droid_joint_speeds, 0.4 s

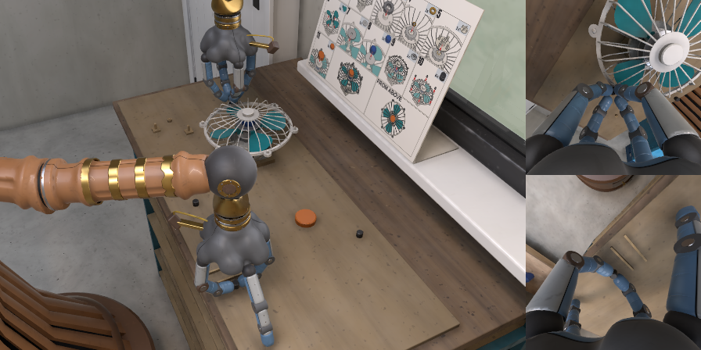R joints 62 -16 -39 107 -10 -95 -27, 443 -319 24, 0 0 -100, 100 4 0, 9, tips 0 -14 163, 131 0 169, 0 14 163, -126 0 172. L joints 40 66 -110 94 -117 74 -30, 633 147 133, 0 0 -100, -2 -100 0, 12, tips 0 15 179, 15 0 180, 0 -16 179, -16 0 179. Torso joints 573. Base. Camera 230 -881 819, 33 68 -65, 90 -43 0

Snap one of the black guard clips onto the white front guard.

[0.02, 0.10, 0.04, -0.11, 0.07, 0.03, -0.04, 1.00, 0.000, 0.003, -0.002, -0.010, 0.000, 0.006, 0.000, 0.000, 0.000, 0.015, 0.001, 0.006, -0.01, -0.01, 0.00, -0.01, 0.00, -0.01, -0.01, 1.00, 0.000, -0.015, 0.000, -0.015, 0.000, 0.000, 0.000, 0.013, 0.000, 0.017, 0.000, 0.000, 0.000, 0.000, 0.000, 0.000]
